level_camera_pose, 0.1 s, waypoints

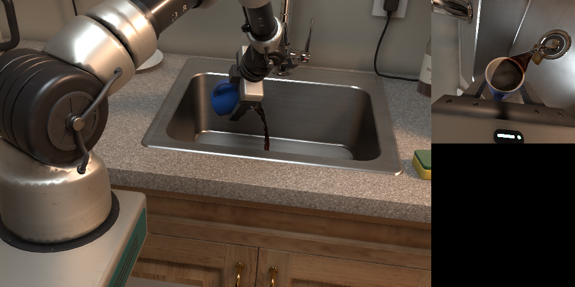R 65 610 1258, -20 76 61, 5 63 -77, 78. Camera 766, 2 50 86, 100 -3 0
R516653564480576561505563423078

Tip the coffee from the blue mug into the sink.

R516651565466560573475569432068
